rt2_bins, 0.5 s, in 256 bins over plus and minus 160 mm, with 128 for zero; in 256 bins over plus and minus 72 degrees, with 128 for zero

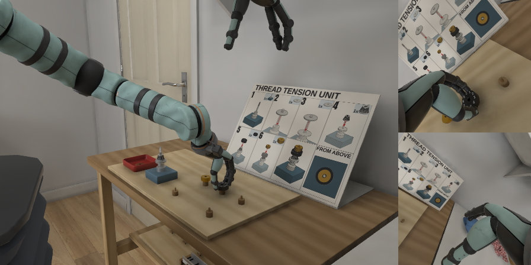R 510 38 382, 0 0 -100, 100 0 0, 81, tips 13 -10 103, 18 89 104, 3 89 105. L 550 256 41, 0 -1 -100, -89 -46 1, 30, tips 13 -18 104, 20 -60 106, 6 -61 106. Base. Camera 234 -437 367, 33 91 -24, 94 -35 -1

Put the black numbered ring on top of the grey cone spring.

0 128 128 128 128 128 128 0 128 128 128 128 128 128 128 128 128 119 142 164 128 128 128 206 128 128 128 128 129 128 128 128 128 128 128 128
